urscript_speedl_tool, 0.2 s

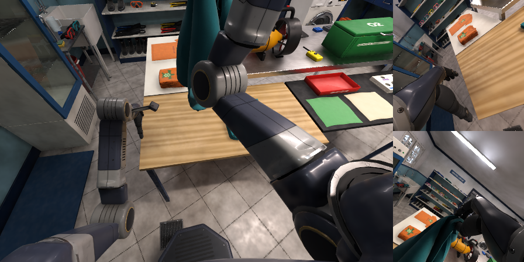R 46 4 495, -16 76 62, -19 -64 74, 1, tips 18 42 123, 24 59 127, 4 57 126, -12 51 122, -28 52 109. L -237 520 424, 0 100 0, 22 0 -98, 96, tips 15 12 123, 21 -106 124, 4 -106 125, -13 -107 122, -28 -104 102. Base. Camera 1604, -1 80 60, 100 1 0

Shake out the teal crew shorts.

speedl(in_tool([0.004, -0.028, -0.051, 0.00, -0.08, 0.05]), a=5) # right
rq_move(255) # right
set_thumb([0.000, 0.000, 0.000]) # right
set_index([0.000, 0.000, 0.000]) # right
set_middle([0.000, 0.000, 0.000]) # right
set_ring([0.000, 0.000, 0.000]) # right
set_little([0.000, 0.000, 0.000]) # right
speedl(in_tool([0.000, 0.000, 0.000, 0.00, 0.00, 0.00]), a=5) # left
rq_move(0) # left
set_thumb([0.000, 0.000, 0.000]) # left
set_index([0.000, 0.000, 0.000]) # left
set_middle([0.000, 0.000, 0.000]) # left
set_ring([0.000, 0.000, 0.000]) # left
set_little([0.000, 0.000, 0.000]) # left
set_base([0.000, 0.000, 0.00])
